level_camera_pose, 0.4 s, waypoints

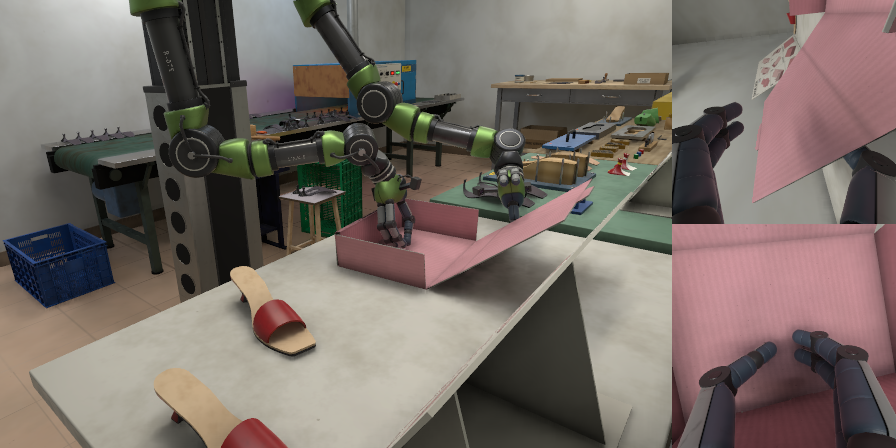R 135 391 960, 20 91 -37, -65 -16 -75, 17, tips 0 -17 144, 12 18 147, -12 18 146. L 355 302 910, -31 3 -95, 19 98 -3, 90, tips 0 54 146, 12 -53 147, -12 -53 147. Base. Camera 1213, -1 34 94, 100 4 0
R534598490520591463435484425017t500500500i500500500m500500500 L589576477469503405519598497090t500500500i500500500m500500500 B500500500

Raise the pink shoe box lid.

R533600490518591463436483426032t500485504i500501500 L585572480463504407532594491088t500498500i500499500
